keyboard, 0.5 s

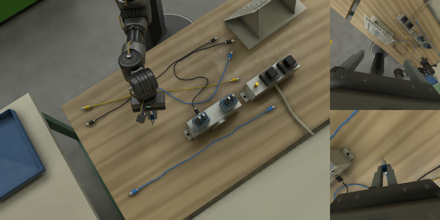R -133 1047 257, 2 97 -26, -100 0 -7, 12. L 268 540 642, 0 100 0, -49 0 -87, 110. Base. Camera 1111, -8 96 26, 100 8 0

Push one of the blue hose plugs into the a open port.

R> d58 f9 w22 q17 x12
